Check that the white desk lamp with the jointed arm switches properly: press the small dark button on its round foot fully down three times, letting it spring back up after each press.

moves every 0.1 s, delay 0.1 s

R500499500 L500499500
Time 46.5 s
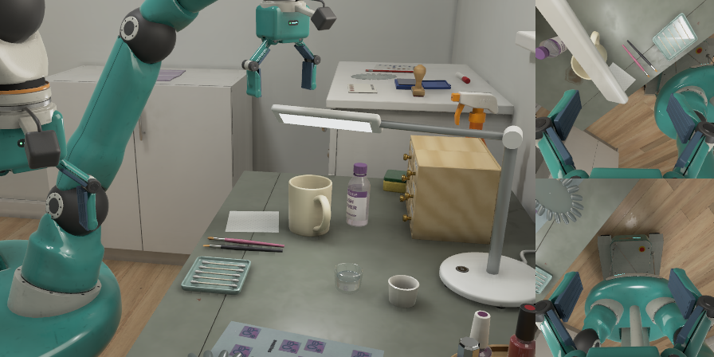C520 R442563381501600500419501442096e381534404 L507542474500600500419500442096e450522497

L499498499
L499498496500499499500
L498497493501499498500
L497497489501499498500
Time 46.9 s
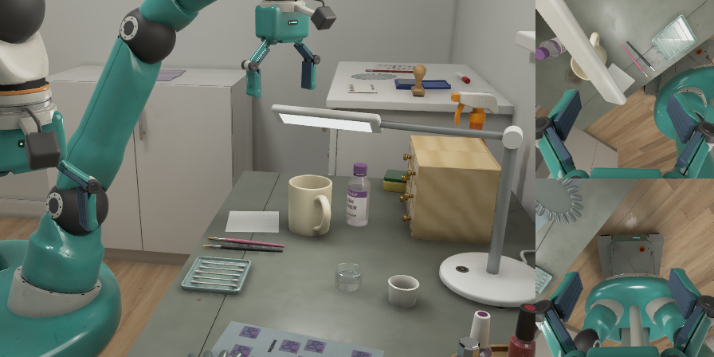C520 R442563381501600500419501442096e381534404 L506542473501600500419501441096e450522497

L497497485501498497500
L499497481501497496500
L500497477502497495500
L501498474502496494500
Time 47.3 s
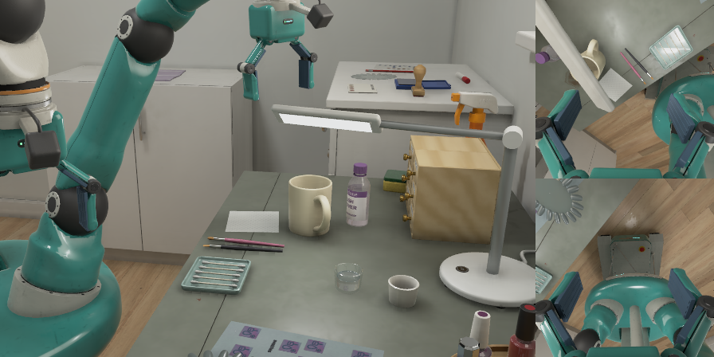C520 R442563381501600500419501442096e381534404 L506541466506600502421506438096e449522495

L503501473502496493500
L506505473503495493493
L510509473503495493500
L513511474503495492476
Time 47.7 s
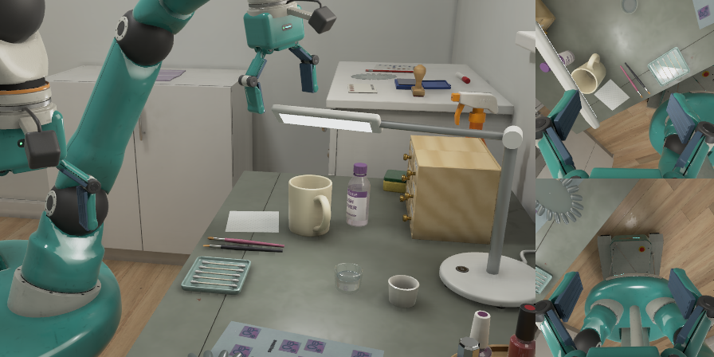C520 R442563381501600500419501442096e381534404 L507543454515599508427517434096e450522489

L514514478503495492500
R499498501 L516516481503494491466
L521519482503494491500
L525522482503494491474
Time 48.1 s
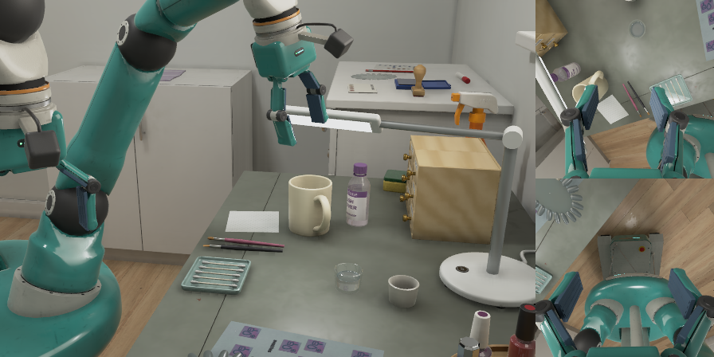C520 R442563381501600500419501442096e381534404 L514550445527595514435529429055e452523483

L529524484503495491500
L531525487503495491470
L533525491503494491500
L535525493504494490482
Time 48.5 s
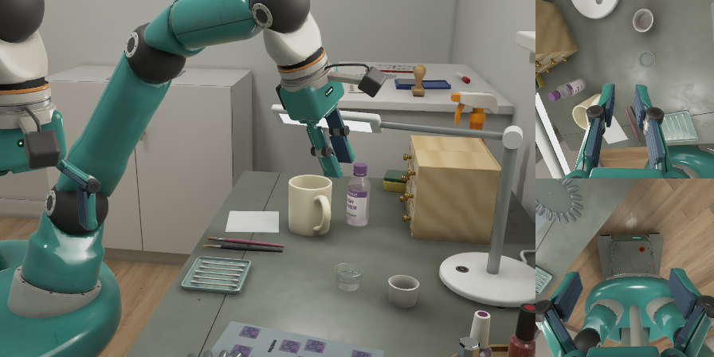C520 R442563381501600500419501442096e381534404 L527561438537590522446540426018e457527476

L535524495504494490500
L534523498503495491487
L533522500503495492500
L532522502503495492500
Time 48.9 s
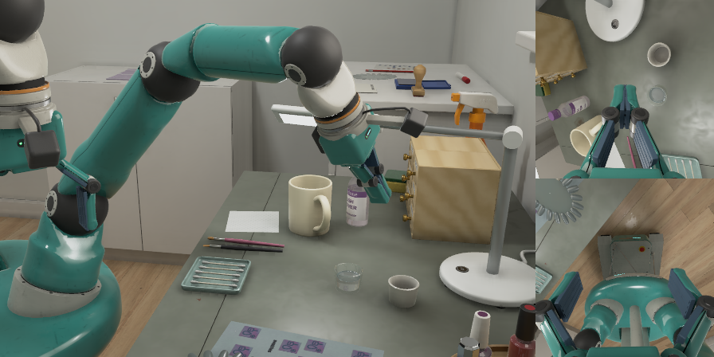C520 R442563381501600500419501442096e381534404 L542572436546584530458550424000e464533469

L529522503503495492500
L527521505502496493500
L524519506502496494500
L521517506502497494500
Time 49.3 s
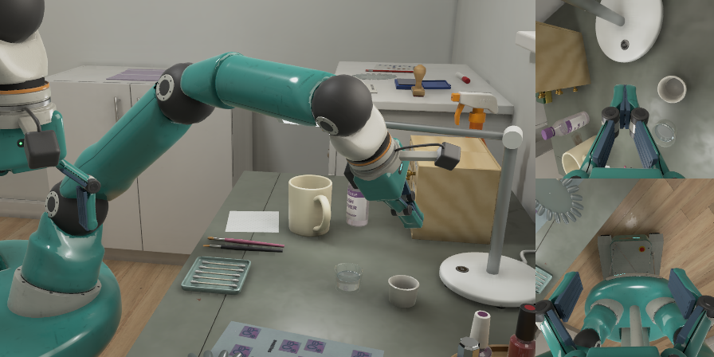C520 R442563381501600500419501442096e381534404 L554582438551578537469557424000e470541464

L518513505502497495500
L514509505501498496500
L511506504501499497500
L507503503501499498500
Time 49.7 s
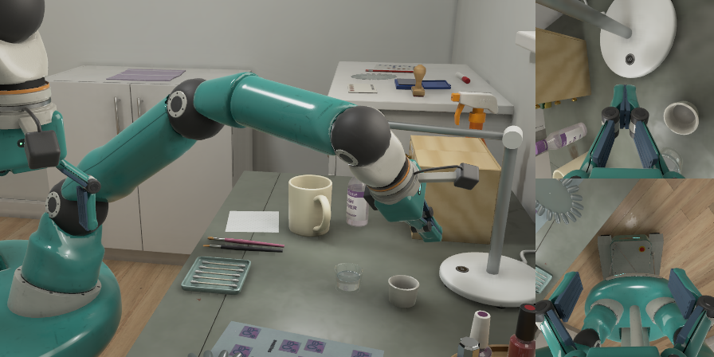C520 R442563381501600500419501442096e381534404 L561587440555573541476560424000e474546462

L504501501
L501499500500500499500
hold
hold
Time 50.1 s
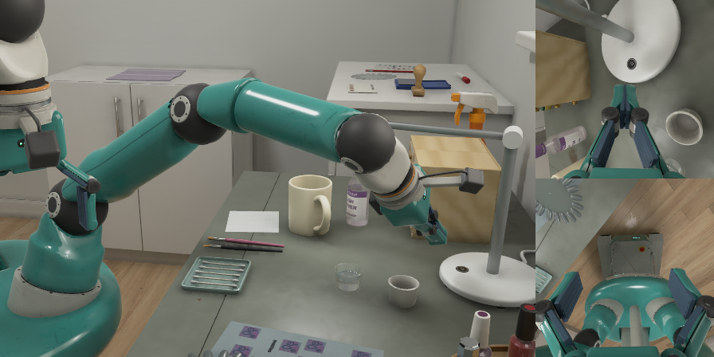C520 R442563381501600500419501442096e381534404 L563588440556572541477561424000e475548462

L500499501
hold
L501499501
L504501502
L508504503
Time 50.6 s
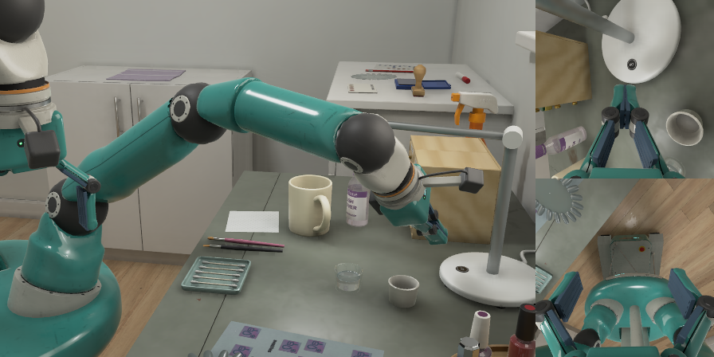C520 R442563381501600500419501442096e381534404 L563588440556572541477561424000e475548462

L513507505
L516509507
L517511508
L518512508
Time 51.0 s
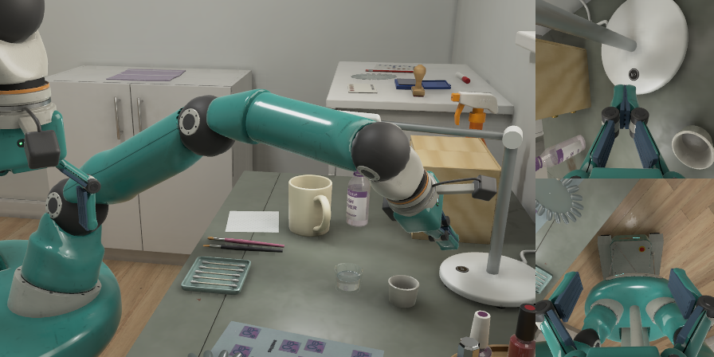C520 R442563381501600500419501442096e381534404 L569592442556572541477561424000e478553461

L517512506
L515511505
L512508505
L509506504
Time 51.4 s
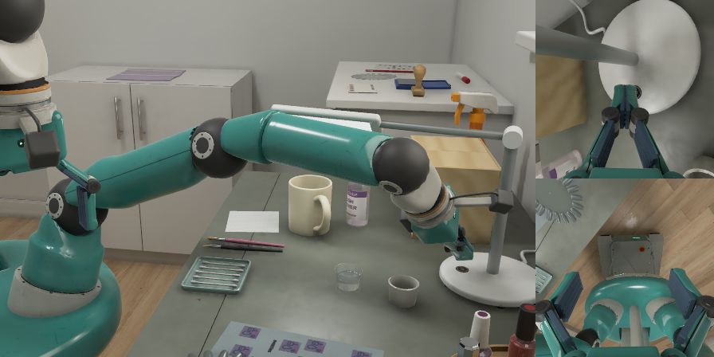C520 R442563381501600500419501442096e381534404 L576598445556572541477561424000e483561459

L506503503
L504501501
hold
hold
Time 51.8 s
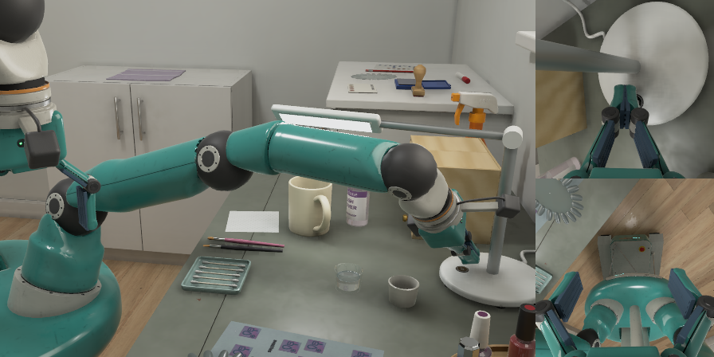C520 R442563381501600500419501442096e381534404 L578600446556572541477561424000e485566458

hold
L500499500
hold
L499500501
L498501502
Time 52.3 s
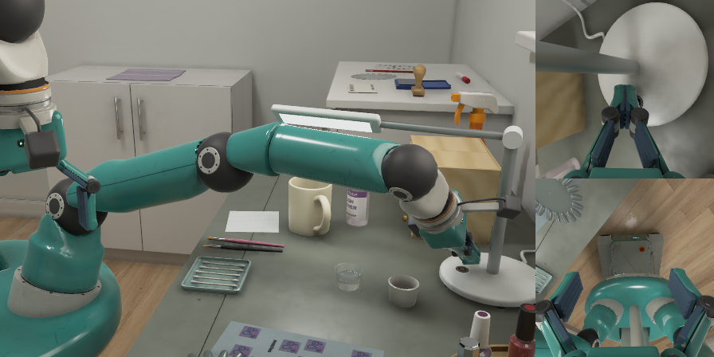C520 R442563381501600500419501442096e381534404 L578600446556572541477561424000e485566458

L499501502
L500501502
L500502501
L500501500
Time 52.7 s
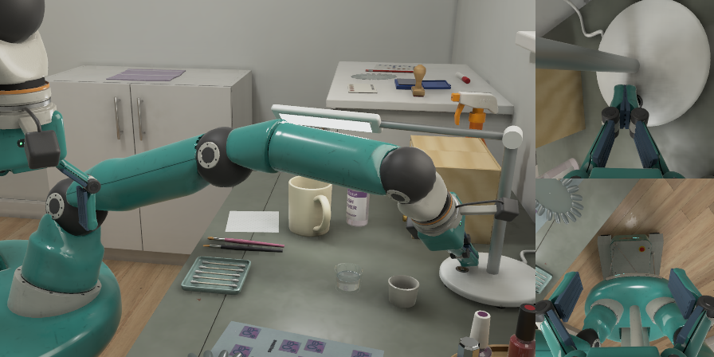C520 R442563381501600500419501442096e381534404 L578601446556572541477561424000e485564459

L500500500
L500500500
L500500500
L500500500
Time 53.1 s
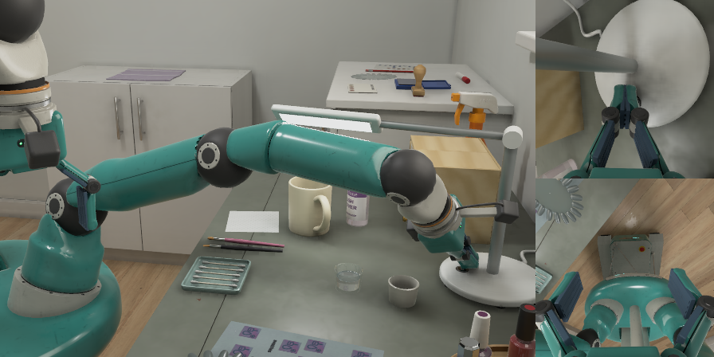C520 R442563381501600500419501442096e381534404 L578602446556572541477561424000e485565459

L500500501
L500500501
hold
L500501501
hold
L500502501
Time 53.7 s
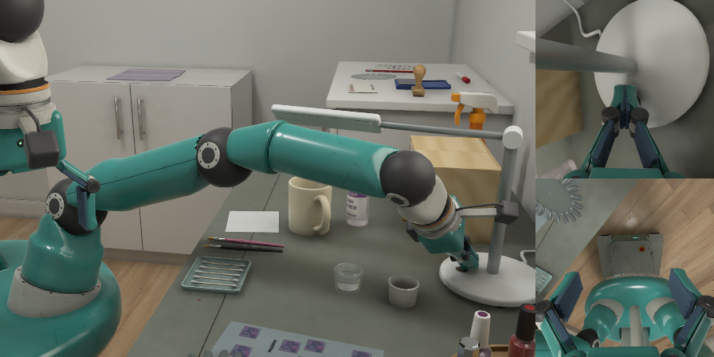C520 R442563381501600500419501442096e381534404 L578602446556572541477561424000e485565459

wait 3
L500503501
hold
L500504502
hold
L500499501500500500500
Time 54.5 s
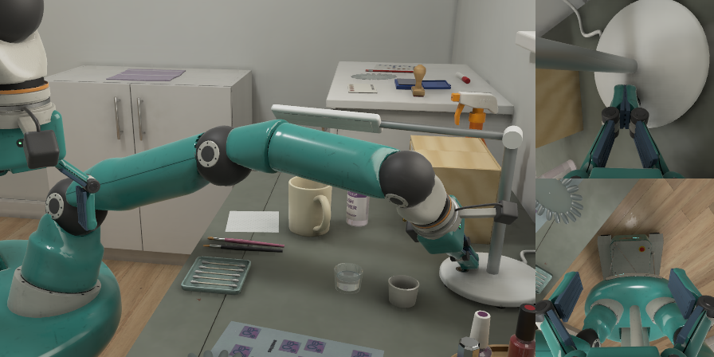C520 R442563381501600500419501442096e381534404 L578602446557572541477561424000e485564459

hold
hold
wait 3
L499498502500500501500
L499496502
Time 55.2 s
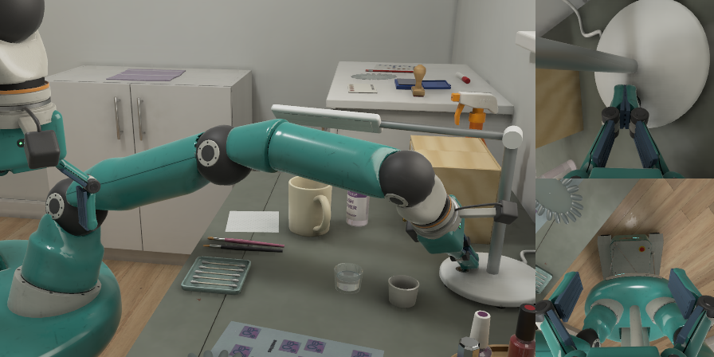C520 R442563381501600500419501442096e381534404 L578602446556572541477561424000e485564459

L499495501
L500495500
hold
hold
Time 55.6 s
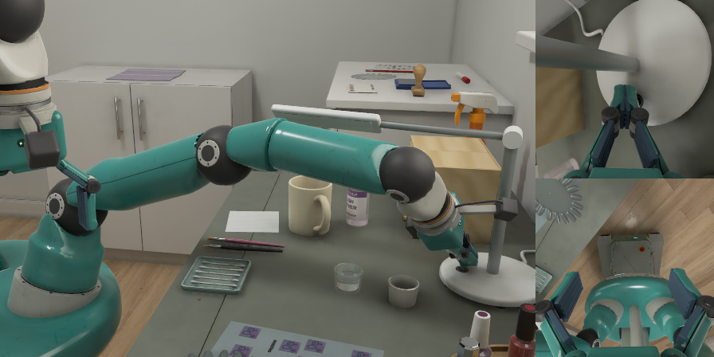C520 R442563381501600500419501442096e381534404 L578601447556572541477561424000e485564459

L499498500
hold
L500498500
hold
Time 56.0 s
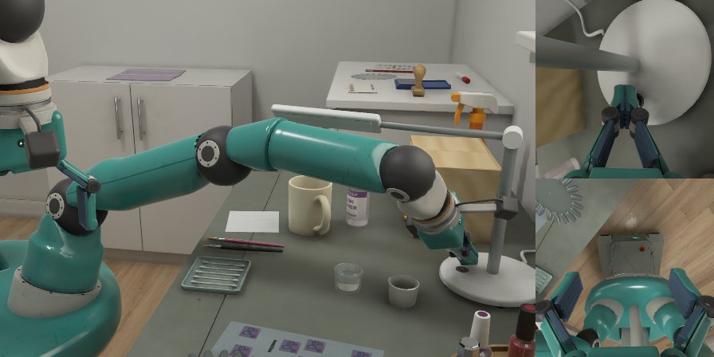C520 R442563381501600500419501442096e381534404 L578600446556572541477561424000e484564459

hold
hold
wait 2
L499497501
hold
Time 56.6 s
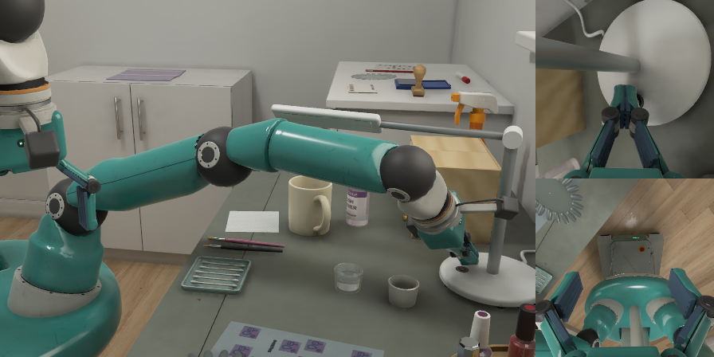C520 R442563381501600500419501442096e381534404 L578600446556572541477561424000e485564459

hold
L500499500
hold
L500499500
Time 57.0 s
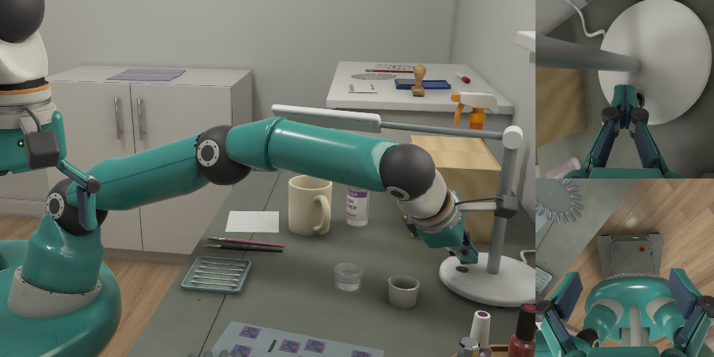C520 R442563381501600500419501442096e381534404 L578600446556572541477561424000e484564459

L500500500
L500501500
L500502501
hold
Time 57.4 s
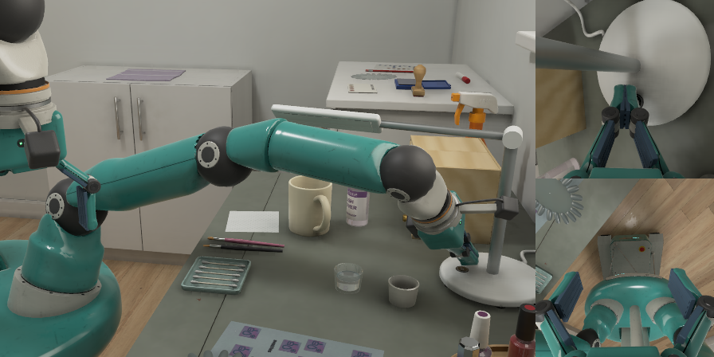C520 R442563381501600500419501442096e381534404 L578601446556572541477561424000e485564459

L499500501
hold
hold
L500499500
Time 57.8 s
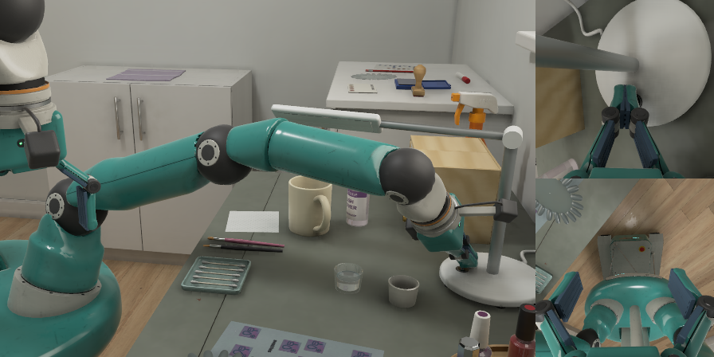C520 R442563381501600500419501442096e381534404 L578601446556572541477561424000e484564460

L500500501
hold
L500500501
hold
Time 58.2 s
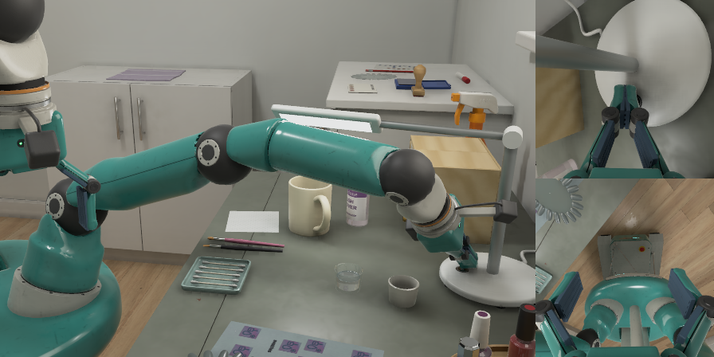C520 R442563381501600500419501442096e381534404 L578602447556572541477561424000e485564460

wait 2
L500500500
hold
L500501499
hold
L499502499
hold
L499503500
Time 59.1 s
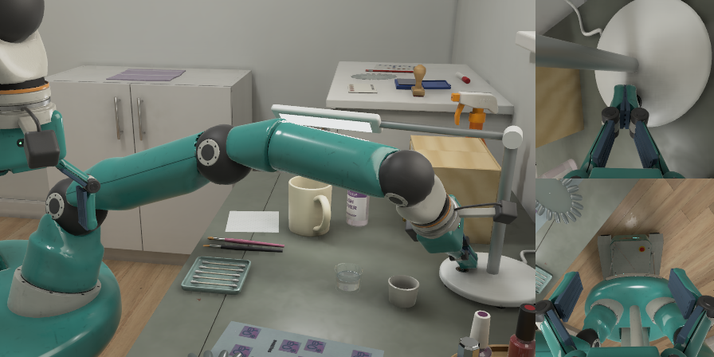C520 R442563381501600500419501442096e381534404 L578602447556572541477562425000e485564460

hold
L500499500500500500500
hold
hold
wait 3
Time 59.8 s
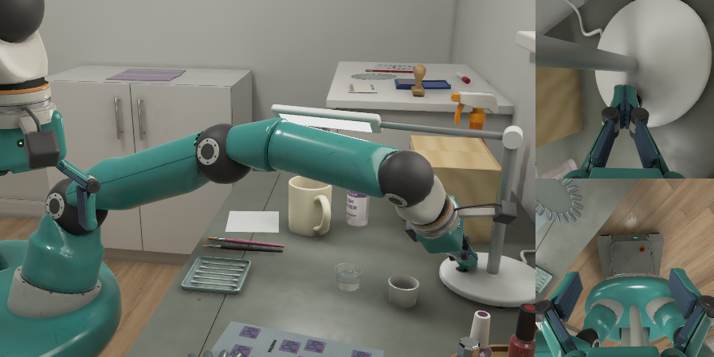C520 R442563381501600500419501442096e381534404 L578602446556571542477562425000e484563460

L499498500
L499496500
L499495500
L500495501
L500496501
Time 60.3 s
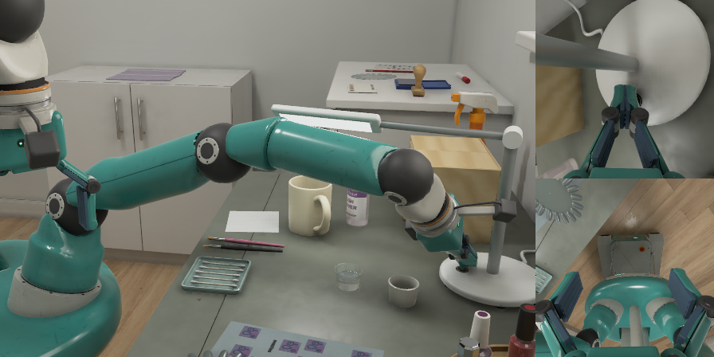C520 R442563381501600500419501442096e381534404 L578601446556572541477562425000e484563460

hold
L500498500
hold
hold
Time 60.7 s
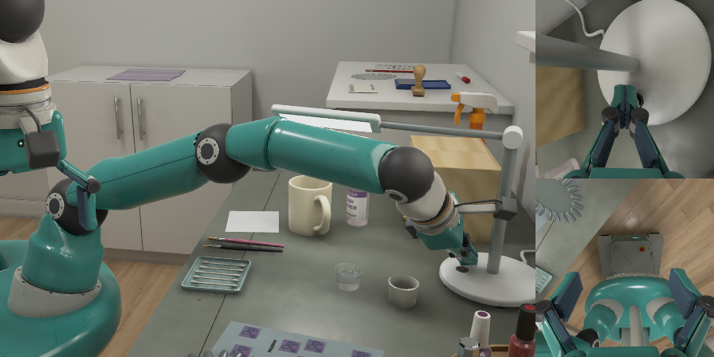C520 R442563381501600500419501442096e381534404 L578600446556572541477562425000e484563460

hold
L500500501
hold
L500501501
L499501500
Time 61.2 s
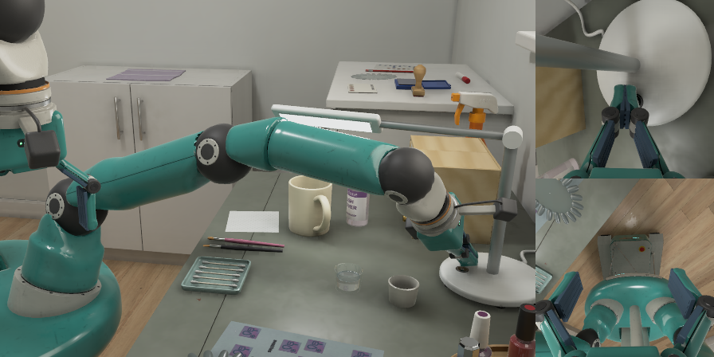C520 R442563381501600500419501442096e381534404 L578601446556572541477562425000e484563460

hold
L500499500
hold
L500500501500500501500
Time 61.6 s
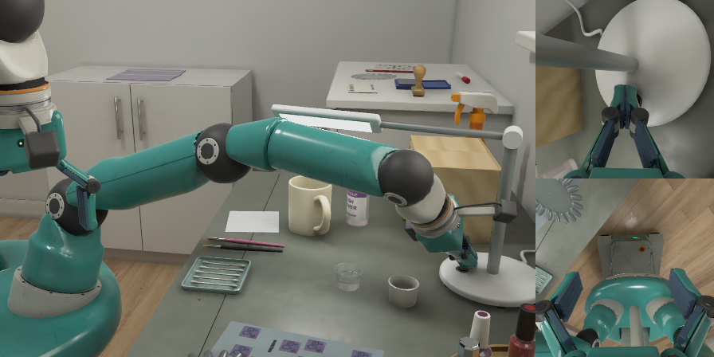C520 R442563381501600500419501442096e381534404 L578602446556571541477562425000e484563460

L500500501
hold
L500501501
hold
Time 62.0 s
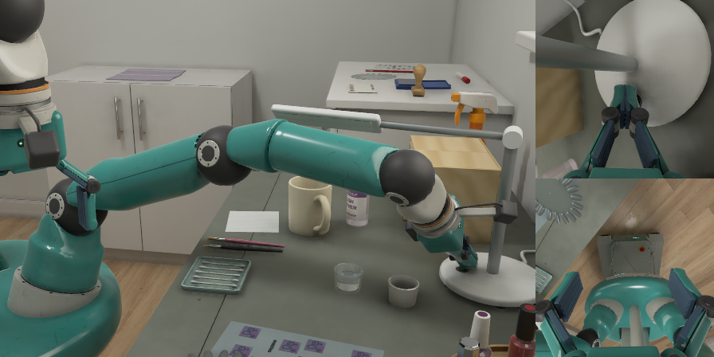C520 R442563381501600500419501442096e381534404 L578602446556572541477561425000e485564459

hold
L500501500
L500502500
hold
L500503501
hold
L500503500
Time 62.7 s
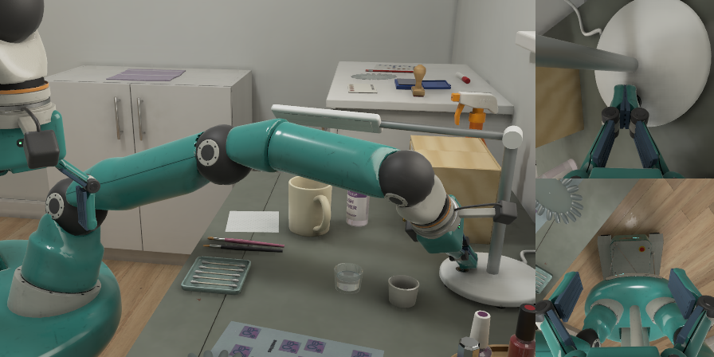C520 R442563381501600500419501442096e381534404 L578602446556572541477562425000e485564460

L500504500
hold
L500499500500500500500
hold
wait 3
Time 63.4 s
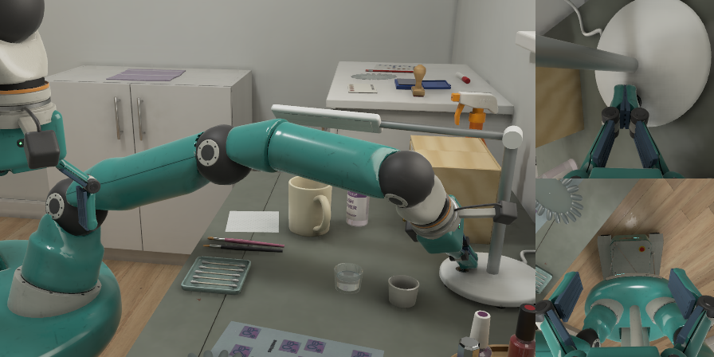C520 R442563381501600500419501442096e381534404 L578602446556571542477562425000e484564459

hold
L500498500
L500497500
L500495500
L500494500
hold
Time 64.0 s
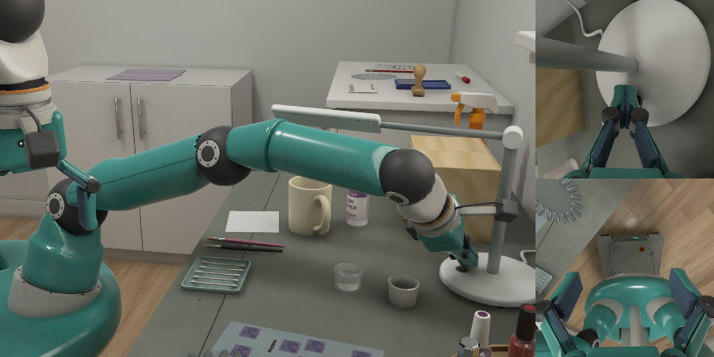C520 R442563381501600500419501442096e381534404 L578601446556572542477562425000e484564459

hold
hold
L498496500
L495494499
L492491498
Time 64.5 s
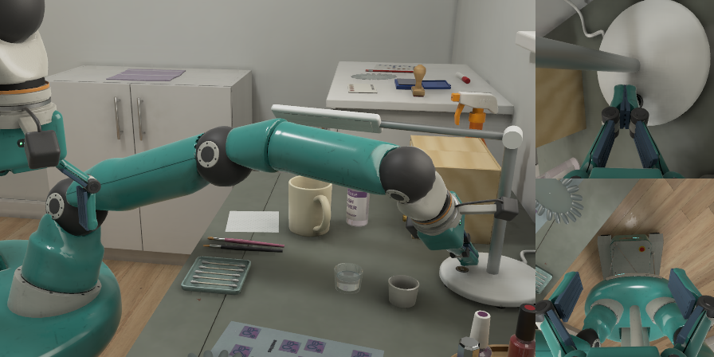C520 R442563381501600500419501442096e381534404 L578600446556572542477562425000e484564459

L490488496
L486484494
L483480493
L481478492
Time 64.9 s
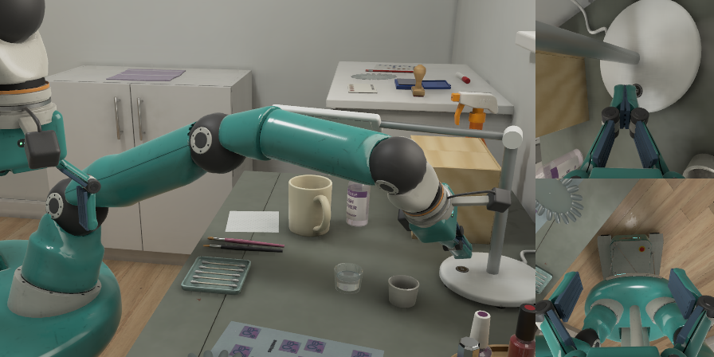C520 R442563381501600500419501442096e381534404 L574596444556571542477562425000e482558460

L480477491
L478476491
L475475492499499501524
L473475492
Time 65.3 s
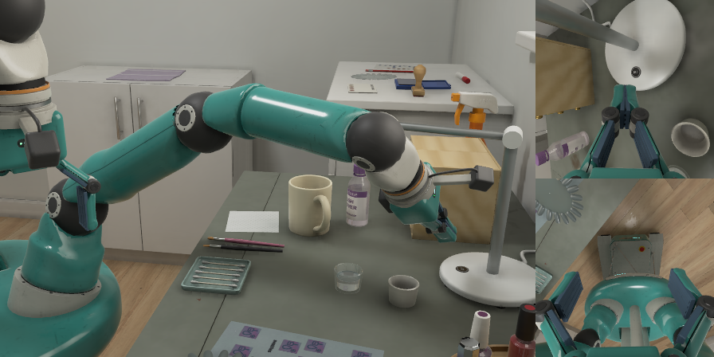C520 R442563381501600500419501442096e381534404 L565587440556571541477562425000e476550461

L472476491500500500540
L473478492501500500540
L474479492500500500540
L475480492500500500540
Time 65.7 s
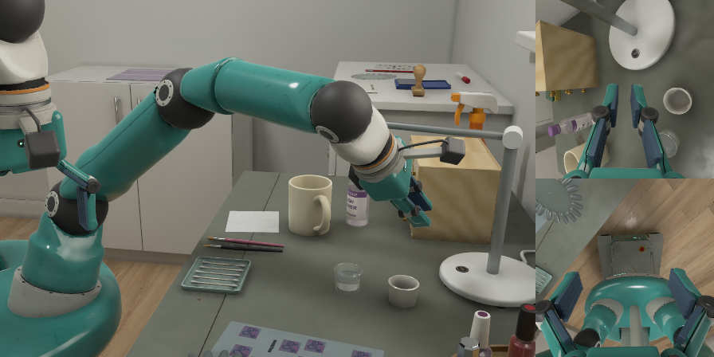C520 R442563381501600500419501442096e381534404 L554577436556572542477562425021e470542462

L476482493500500501540
L480484494500500501540
L483487496500499500533
L488490498500499500500
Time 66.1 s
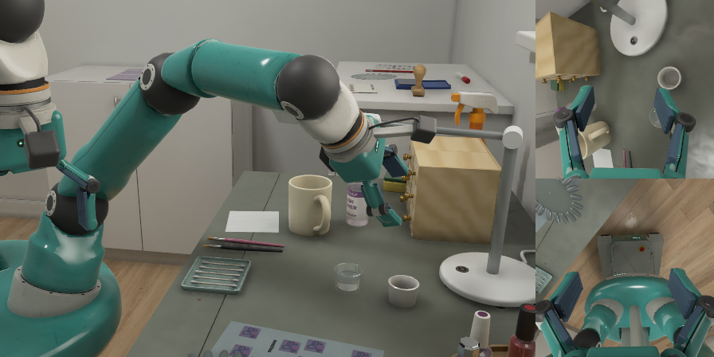C520 R442563381501600500419501442096e381534404 L544569433556572541477561424077e465536463

L492493498
hold
hold
hold
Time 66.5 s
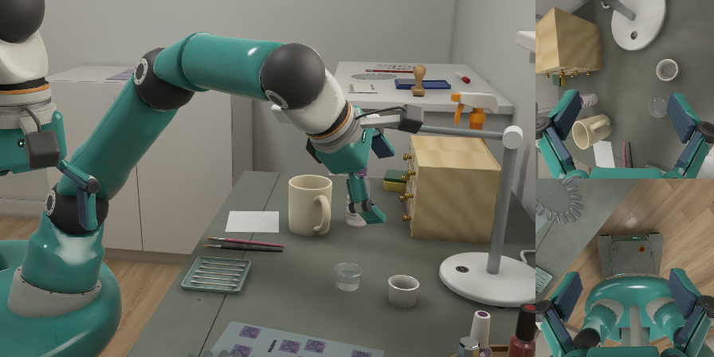C520 R442563381501600500419501442096e381534404 L540567432556572542477561424096e463535463

hold
L499498501
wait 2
L500499500
hold
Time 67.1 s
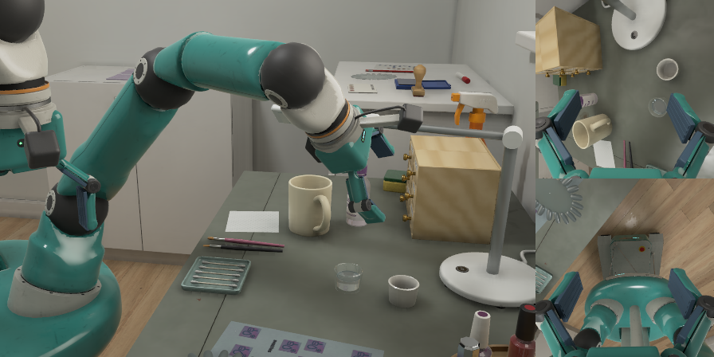C520 R442563381501600500419501442096e381534404 L540567432556572542477561424096e463535463

hold
hold
hold
hold
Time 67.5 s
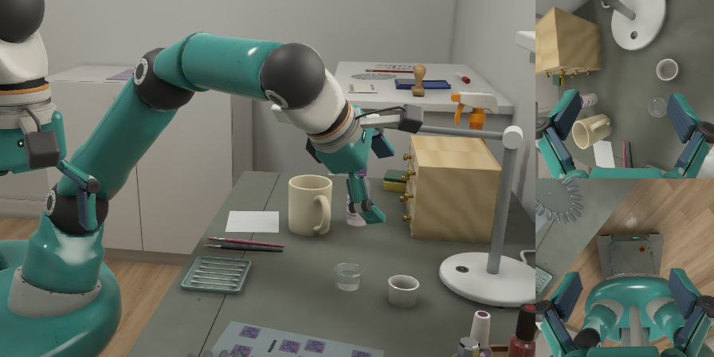C520 R442563381501600500419501442096e381534404 L540567432556572542477561424096e463535463

hold
